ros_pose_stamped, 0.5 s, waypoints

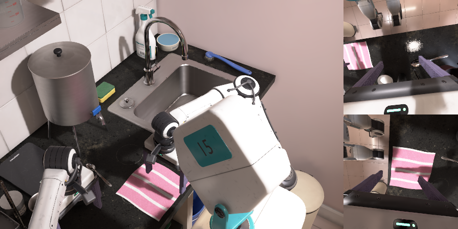R 384 -179 902, 2 0 -100, 100 -5 2, 128. L 440 139 1027, 0 0 -100, 0 100 0, 128. Camera -92 471 1971, 41 -60 -69, -83 -55 -1
right_pose: {position: {x: 0.3842, y: -0.1792, z: 0.9023}, orientation: {x: 0.723, y: 0.690, z: 0.008, w: 0.007}}
right_gripper: {position: 0.1280}
left_pose: {position: {x: 0.4403, y: 0.1391, z: 1.0268}, orientation: {x: 0.000, y: 1.000, z: 0.000, w: 0.000}}
left_gripper: {position: 0.1280}

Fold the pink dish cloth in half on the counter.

right_pose: {position: {x: 0.3801, y: -0.1791, z: 0.8918}, orientation: {x: 0.723, y: 0.690, z: 0.009, w: 0.011}}
right_gripper: {position: 0.0921}
left_pose: {position: {x: 0.4403, y: 0.1391, z: 1.0267}, orientation: {x: 0.000, y: 1.000, z: 0.000, w: 0.000}}
